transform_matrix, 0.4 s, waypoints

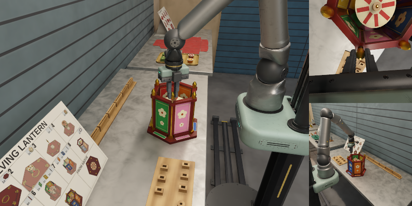R 422 127 1055, 0 0 -100, -87 -50 0, 18. Base. Camera 323 952 1514, 18 -84 -52, -98 -20 0
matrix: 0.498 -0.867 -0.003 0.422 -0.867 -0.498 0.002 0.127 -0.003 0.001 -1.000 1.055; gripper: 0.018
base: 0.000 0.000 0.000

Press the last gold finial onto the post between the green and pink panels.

matrix: 0.498 -0.867 0.000 0.422 -0.867 -0.498 0.003 0.127 -0.002 -0.001 -1.000 1.040; gripper: 0.000
